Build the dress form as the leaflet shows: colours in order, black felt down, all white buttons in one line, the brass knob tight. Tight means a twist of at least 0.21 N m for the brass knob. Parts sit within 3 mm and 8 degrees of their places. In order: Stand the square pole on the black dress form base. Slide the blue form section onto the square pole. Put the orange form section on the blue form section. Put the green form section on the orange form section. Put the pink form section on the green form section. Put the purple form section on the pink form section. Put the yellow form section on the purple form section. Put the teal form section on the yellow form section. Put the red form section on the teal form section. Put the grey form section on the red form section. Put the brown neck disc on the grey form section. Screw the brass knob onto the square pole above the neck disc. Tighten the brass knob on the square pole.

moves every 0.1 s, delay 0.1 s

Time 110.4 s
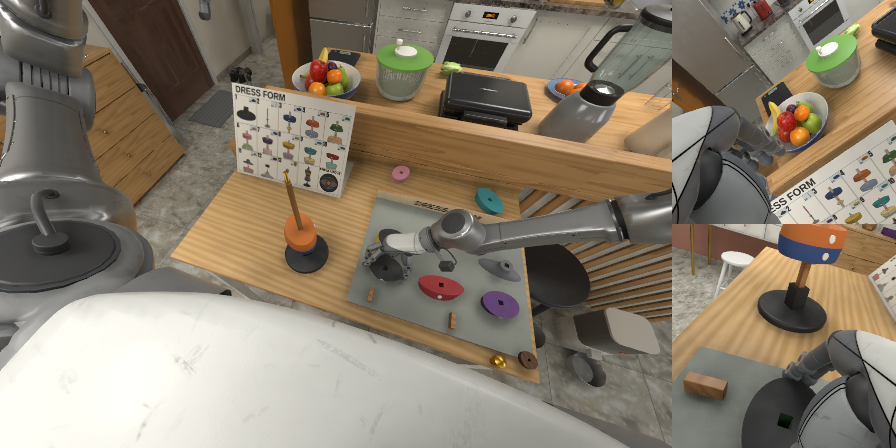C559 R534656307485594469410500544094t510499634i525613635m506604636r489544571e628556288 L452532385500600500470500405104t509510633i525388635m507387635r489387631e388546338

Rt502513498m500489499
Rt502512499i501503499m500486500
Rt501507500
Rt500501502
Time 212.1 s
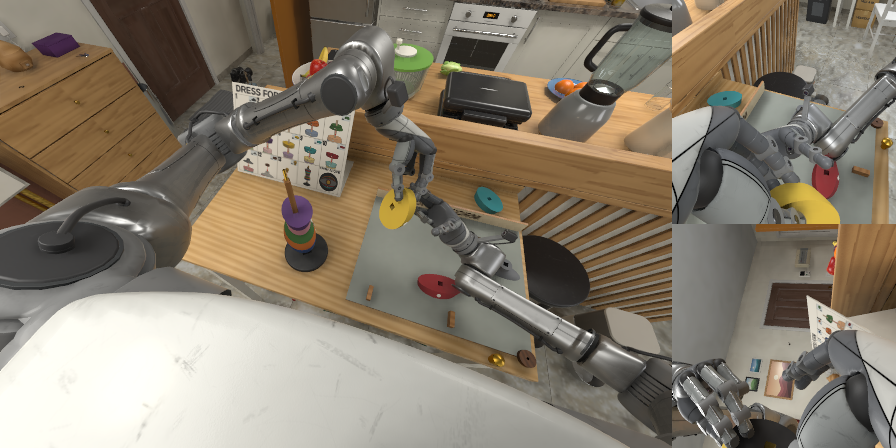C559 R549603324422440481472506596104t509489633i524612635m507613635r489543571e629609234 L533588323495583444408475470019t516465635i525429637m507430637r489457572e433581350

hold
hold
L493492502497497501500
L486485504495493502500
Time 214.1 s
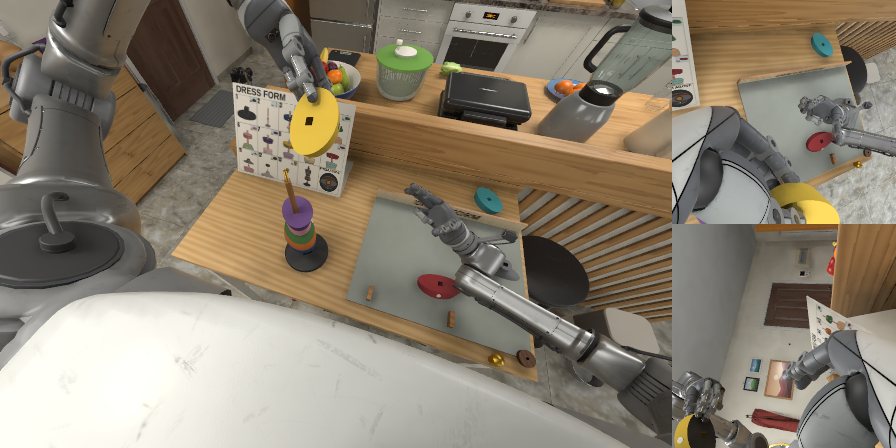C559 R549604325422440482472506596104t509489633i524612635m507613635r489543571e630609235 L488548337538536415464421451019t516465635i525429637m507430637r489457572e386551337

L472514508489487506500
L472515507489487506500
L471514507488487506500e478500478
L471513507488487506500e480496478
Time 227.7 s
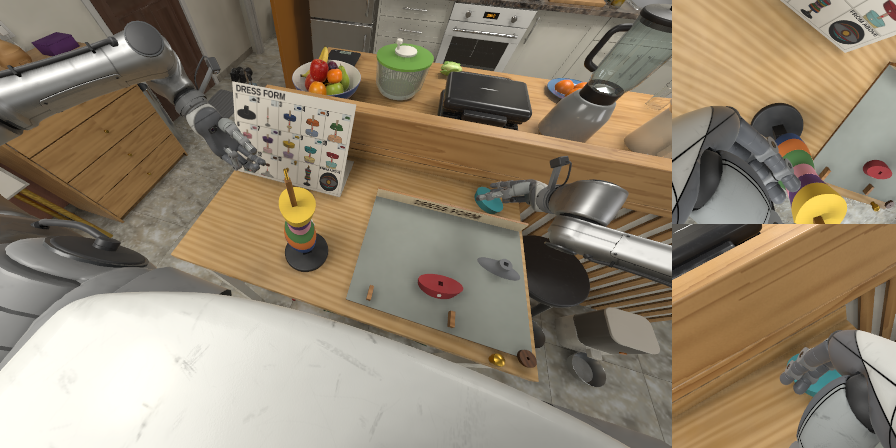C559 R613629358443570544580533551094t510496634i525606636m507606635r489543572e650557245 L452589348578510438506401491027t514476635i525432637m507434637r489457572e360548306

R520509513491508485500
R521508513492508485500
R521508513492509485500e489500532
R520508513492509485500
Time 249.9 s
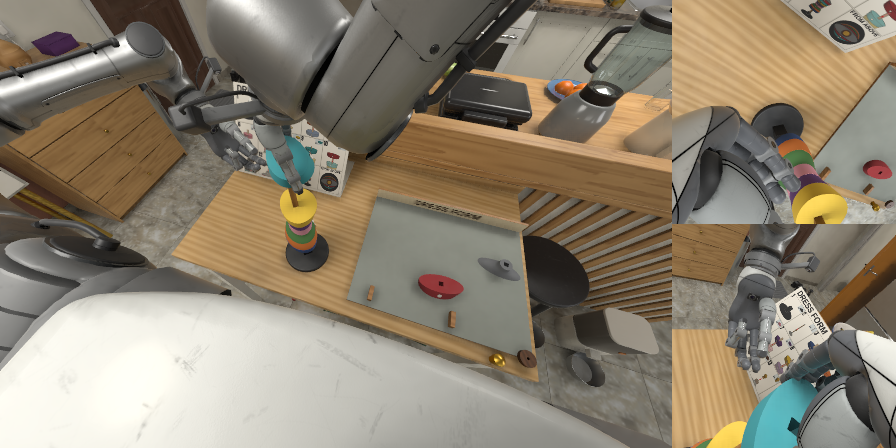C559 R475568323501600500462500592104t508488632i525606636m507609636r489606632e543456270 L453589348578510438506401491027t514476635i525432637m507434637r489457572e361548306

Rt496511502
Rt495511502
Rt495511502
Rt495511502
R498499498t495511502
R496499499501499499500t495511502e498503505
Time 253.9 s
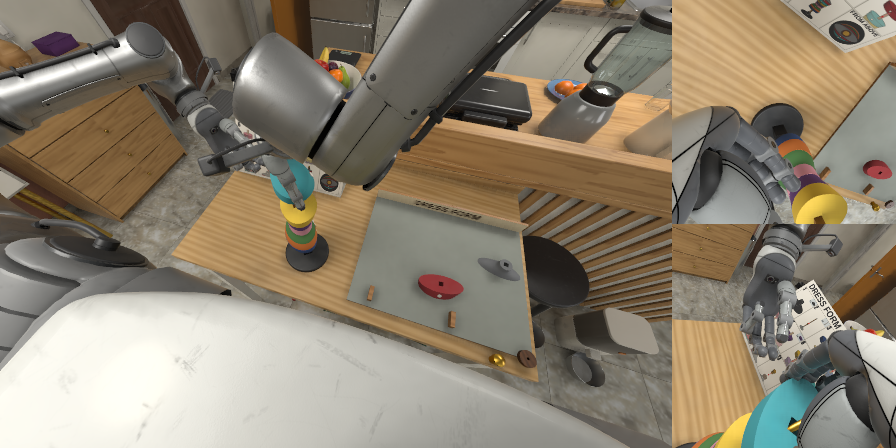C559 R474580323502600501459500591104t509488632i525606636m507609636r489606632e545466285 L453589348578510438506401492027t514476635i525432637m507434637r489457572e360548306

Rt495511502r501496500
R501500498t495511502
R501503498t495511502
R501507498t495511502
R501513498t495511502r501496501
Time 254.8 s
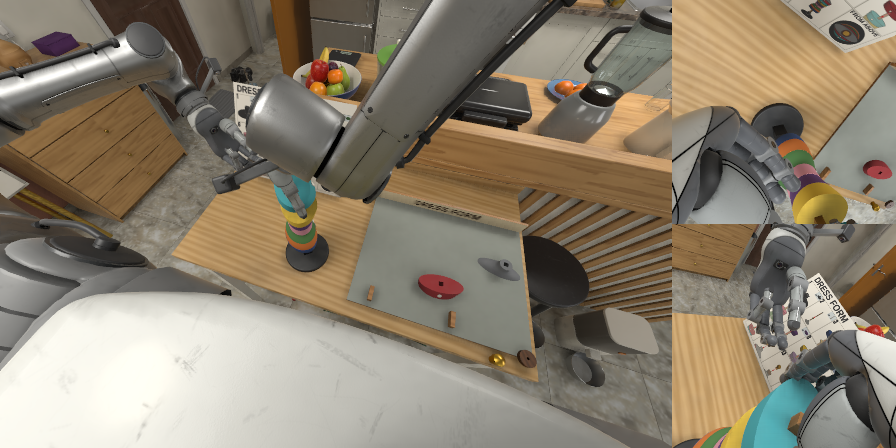C559 R474589323502600501459500591104t508488632i525606636m507609636r489606632e544475294 L453589348578510438506401491027t514476635i525432637m507434637r489457572e361548306

R500515498t495511502
R501509498t495511502r501496501
R502504498t495511502
R502501499t495511502
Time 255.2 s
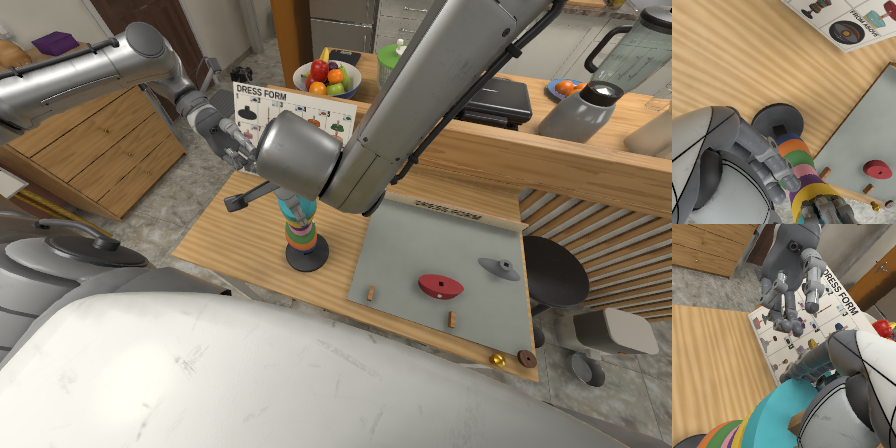C559 R474595323502600501459500591104t508488632i525606636m507609636r489606632e544479297 L453589348578510438506401491027t514476635i525432637m507434637r489457572e361548306

R501500499t495511502r501497500
Rt495511502
Rt495511502
Rt496508502i499497501r501498500
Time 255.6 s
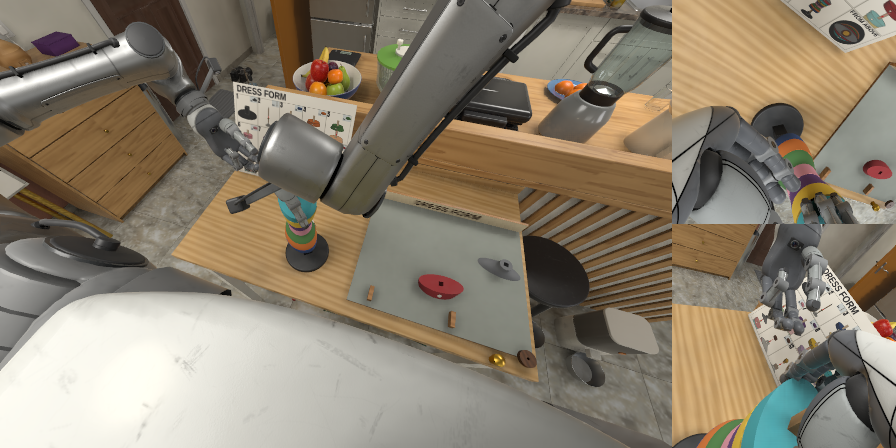C559 R474596323502600501459500591104t508488632i525606636m507609636r489606632e544479298 L453589348578510438506401491027t514476635i525432637m507434637r489457572e361548306

Rt499503501i500499500m500499500r500499500
Rt500501500i500500501m500501500r500501500
Rt500501500i500501500
Rt500500501m500501500r500501500
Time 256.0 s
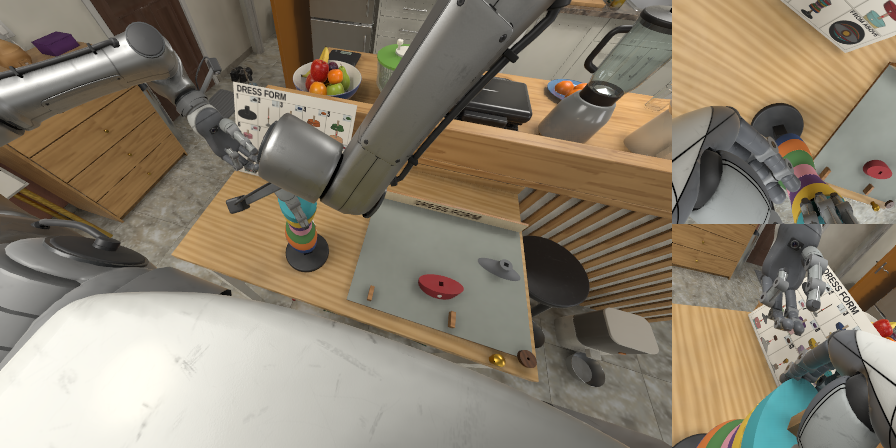C559 R474596323502600501459500591104t508486631i526607636m507610636r489607631e544479298 L453589348578510438506401491027t514476635i525432637m507434637r489457572e361548306

Rt500499500m500501500r500501500
Rt500498500i499502500m500503500r500503500
Rt499496497i500506497m500506497r500508498
Rt500495496i500510495m500509495r500512496
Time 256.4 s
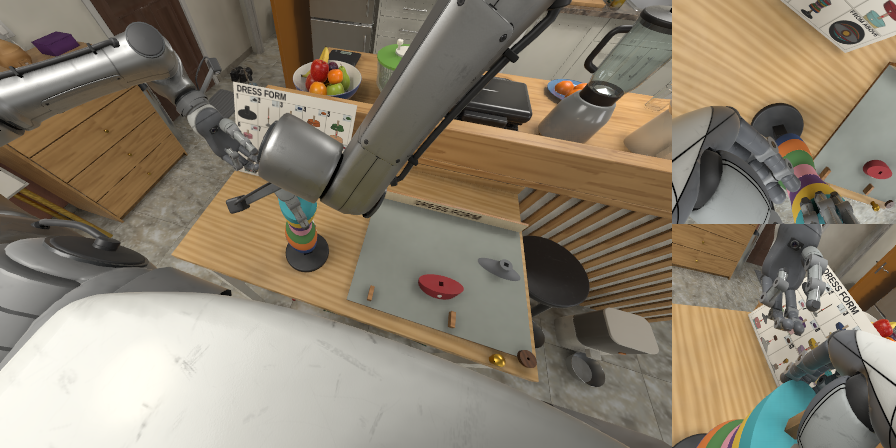C559 R474596323502600501459500591104t508484631i525610636m507613636r489609632e544479298 L453589348578510438506401491027t514476635i525432637m507434637r489457572e361548306

Rt499495496i500512493m500509494r500512495
Rt500497498i500511494m500506497
Rt500499500
hold
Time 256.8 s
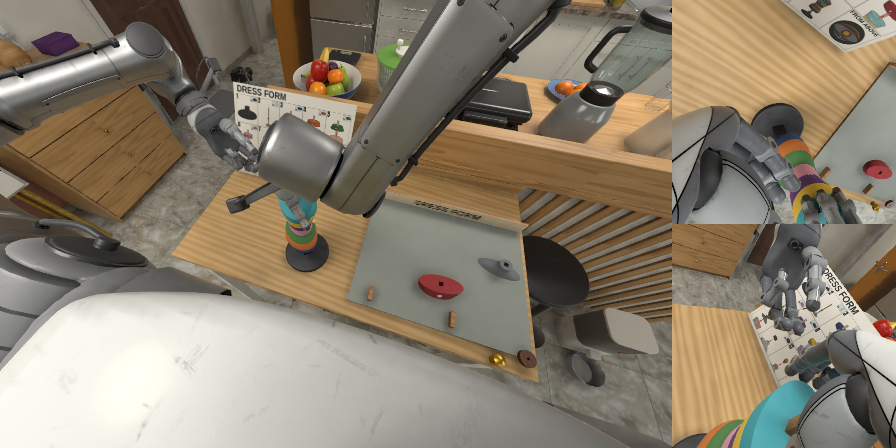C559 R474596323502600501459500591104t507479628i525620630m507622630r489622626e544479298 L453589348578510438506401492027t514476635i525432637m507434637r489457572e361548306

Rt500502500
Rt500502500
R501498498
R501490498
R500480498
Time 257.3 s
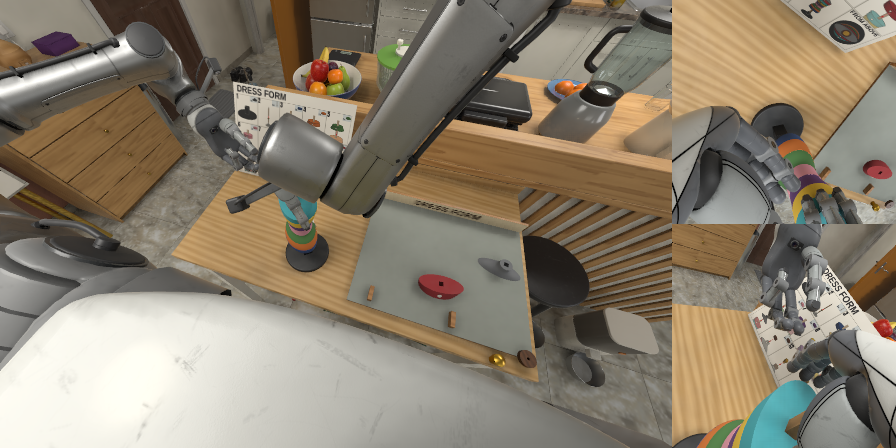C559 R474595323502600501459500591104t508481628i525622629m507623630r489623626e544478297 L453589348578510438506401492027t514476635i525432637m507434637r489457572e361548306

R500467497e499472474
R500458496e498464463
R500454497e499464459
R501455498e498468459
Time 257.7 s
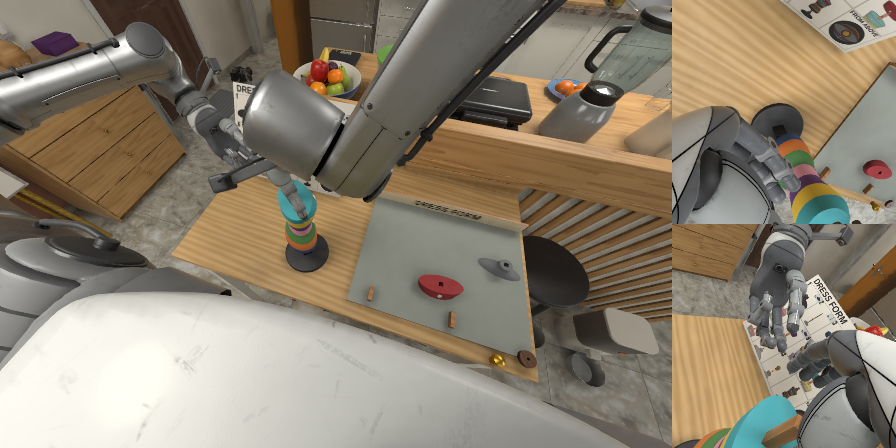C559 R474580323502600501459500591104t508481628i525622629m507623630r489623626e545464282 L453589348578510438506401492027t514476635i525432637m507434637r489457572e360548306

R500462500e497475464
R500470500e499484475
R500478500e502491486
R501485499e503496493
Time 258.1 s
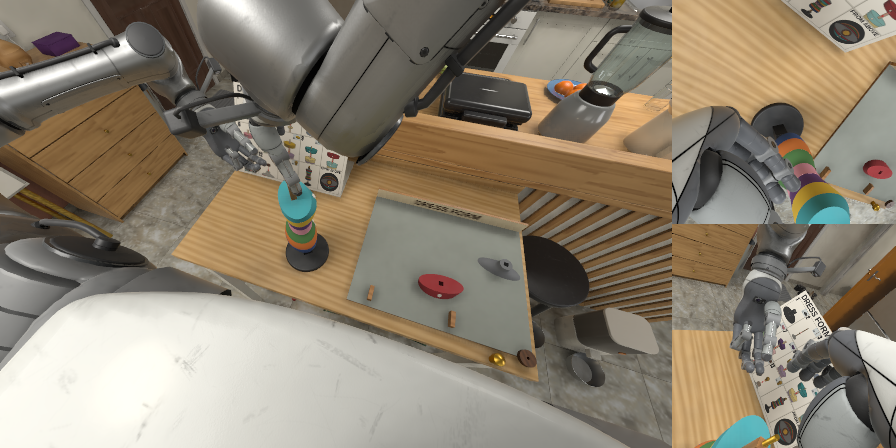C559 R473565323502600501459500591104t508481628i525622629m507623630r489623626e546456271 L453589348578510438506401491027t514476635i525432637m507434637r489457572e361548306

R501491499e504500499
R501494499e504502503
Re502502504
R501499498
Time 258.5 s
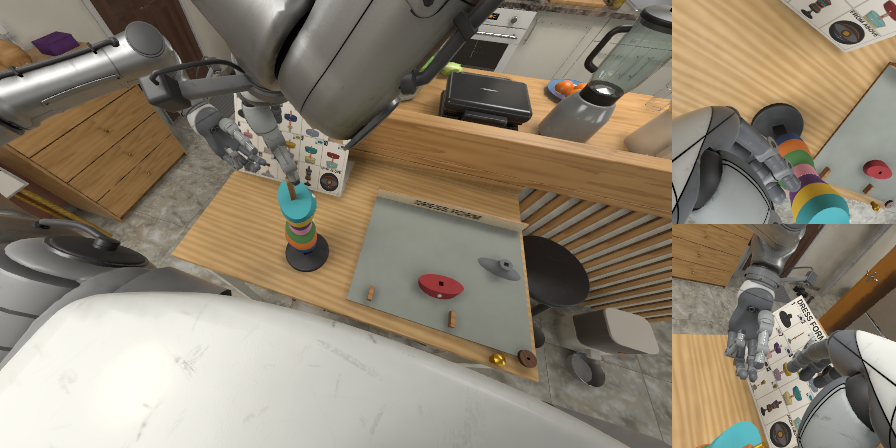C559 R473562323502600501459500591104t508481628i525622629m507623630r489623626e548455271 L453589348578510438506401491027t514476635i525432637m507434637r489457572e361548306

hold
hold
B498503497
B490511486
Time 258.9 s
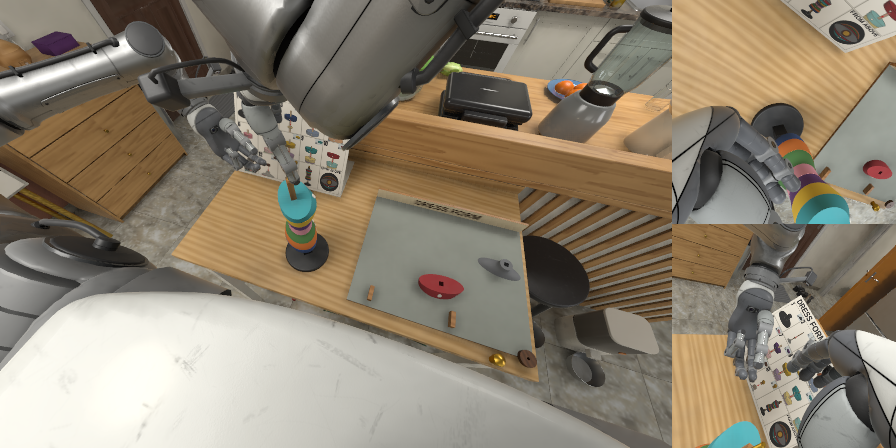C559 R473562323502600501459500591104t508481628i525622629m507623630r489623626e548455270 L453589348578510438506401492027t514476635i525432637m507434637r489457572e360548306

B480523472
B472532462
B469535459
B472531463
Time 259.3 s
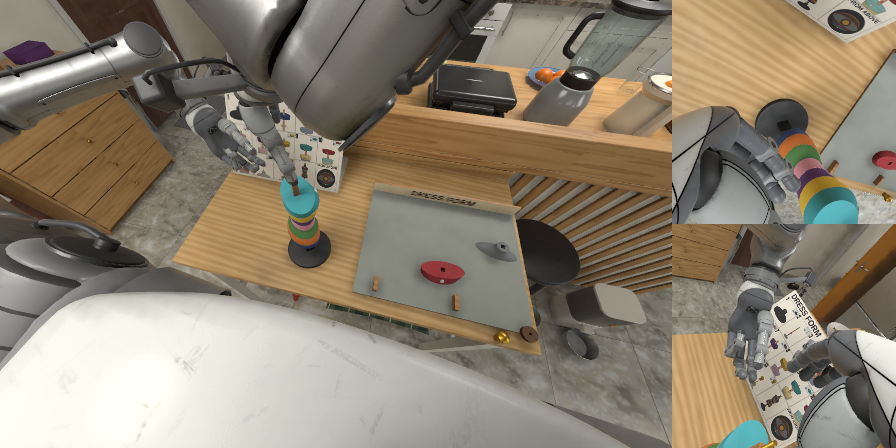C559 R473562323502600501459500591104t508481628i525622629m507623630r489623626e547455270 L452589348578510438506401491027t514476635i525432637m507434637r489457572e360548306

B480522473
B491510487
hold
hold
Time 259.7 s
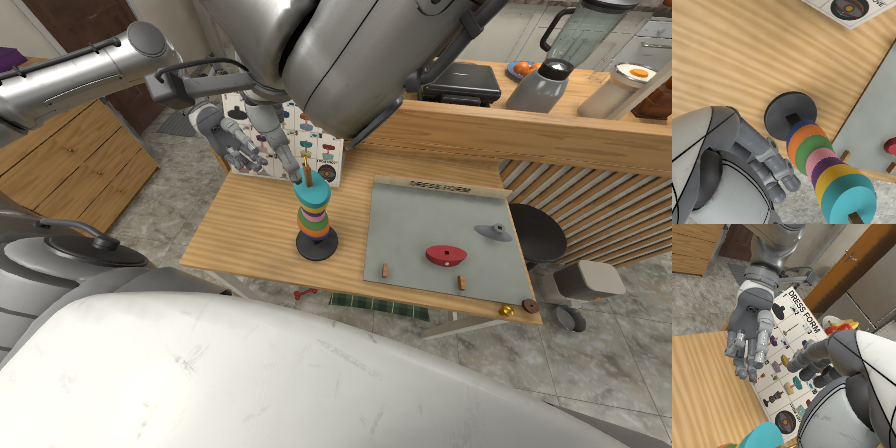C559 R475562324502600501459500591104t508481628i525622629m507623630r489623626e550456271 L454589348578510438506401492027t514476635i525432637m507434637r489457572e362549307

hold
hold
hold
hold
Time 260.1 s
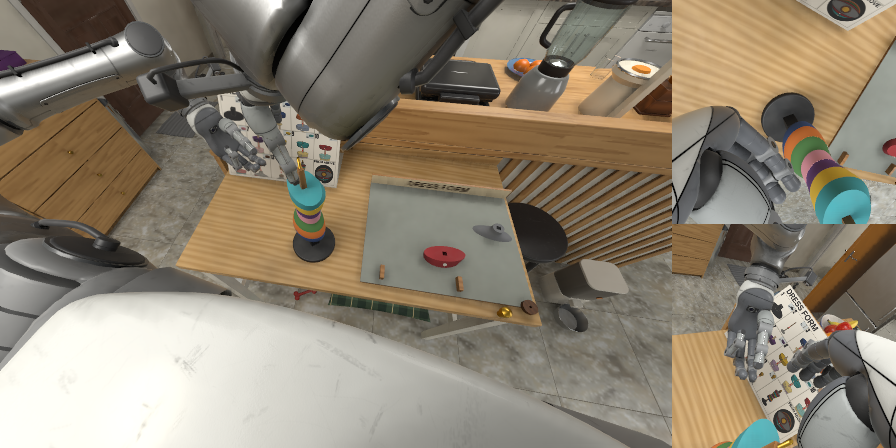C559 R473562323502600501459500591104t508481628i525622629m507623630r489623626e548455271 L453589348578510438506401491027t514476635i525432637m507434637r489457572e361548306

hold
hold
hold
R501498501500496502500t500498499i500502499m500501499r500501498
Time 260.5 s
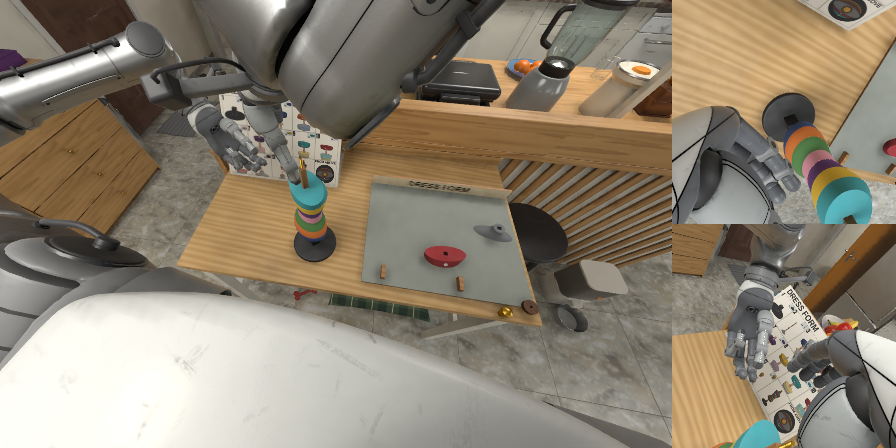C559 R474562323502600501459500591104t508481628i525622629m507623630r489623626e548455270 L453589348578510438506401492027t514476635i525432637m507434637r489457572e360548306

R500498505501492505500t499494498i500505496m500505496r500505496
R502498510500489508500t499493498i500506495m500506495r500506495
R504498514500486509500
R505498516500485510500
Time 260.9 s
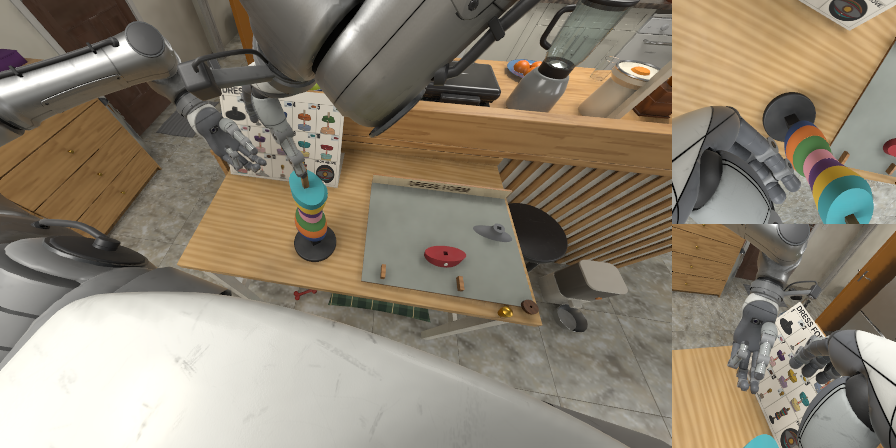C559 R474561328492600501445495583104t507474626i525627625m507628625r489628621e562462281 L453589348578510438506401491027t514476635i525432637m507434637r489457572e361548306

R505498515500484510500
R509500515501484510500
R515503515503484510500
R530509516504485509500
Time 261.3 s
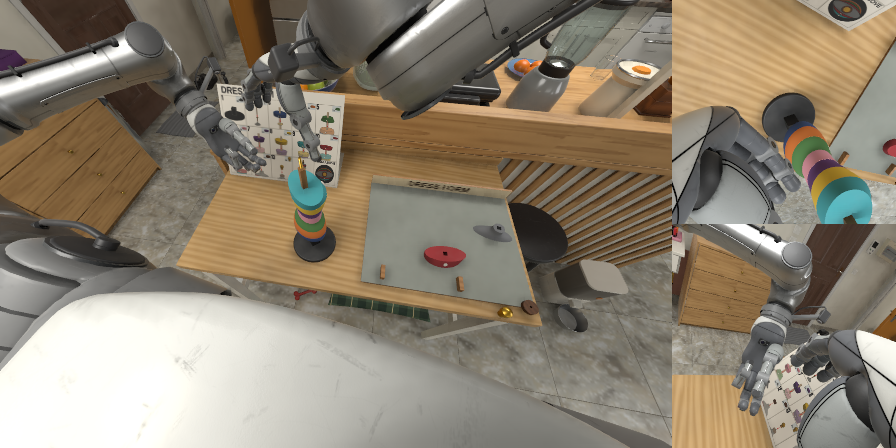C559 R477561335479598500428484568104t507474625i525628624m507629625r489629621e581476292 L453589348578510438506401491027t514476635i525432637m507434637r489457572e360548306

R543514516505485507500
R549517516506485506500
R549518514507486505500
R547523509506488503500
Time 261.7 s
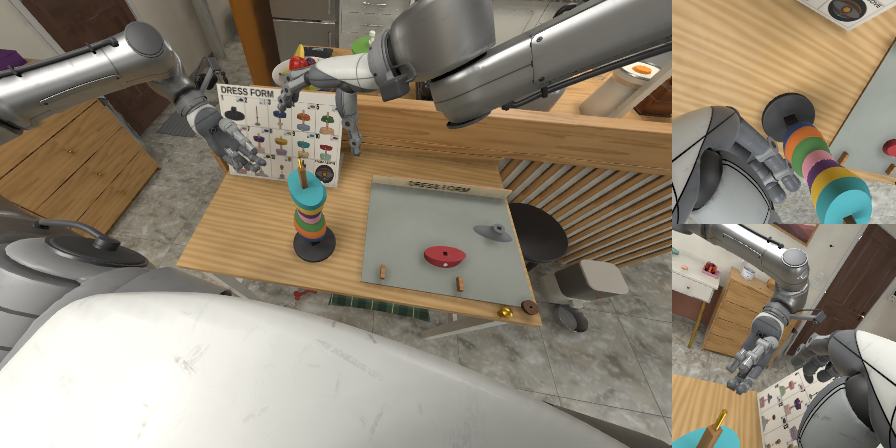C559 R495568342470595504417472548104t507474626i525628624m507629625r489629621e604493292 L453589348578510438506401491027t514476635i525432637m507434637r489457572e360548306

R545528505504490500500
R543531503503492498500
R542532501503493497500
R543532499503494496500
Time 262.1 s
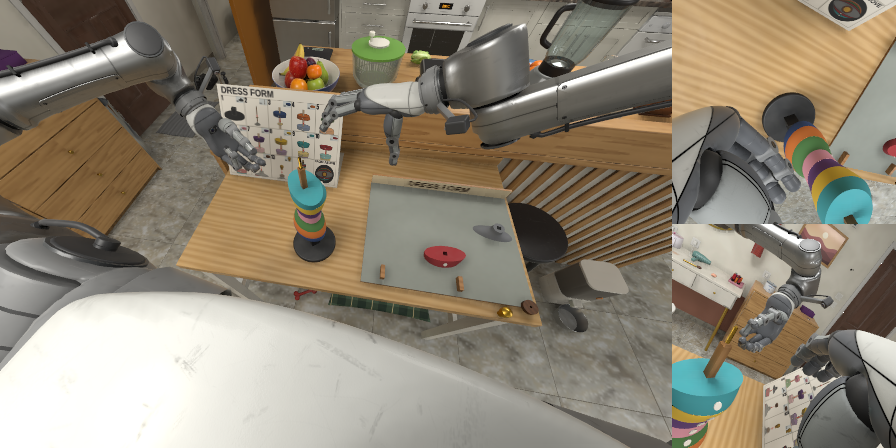C559 R514581344471595506411470535104t507474626i525628624m507629625r489629621e616503289 L453589348578510438506401491027t514476635i525432637m507434637r489457572e360548306

R544531497503494496500
R544531496503494496500
R543532495503494496500
R540532491501494495500
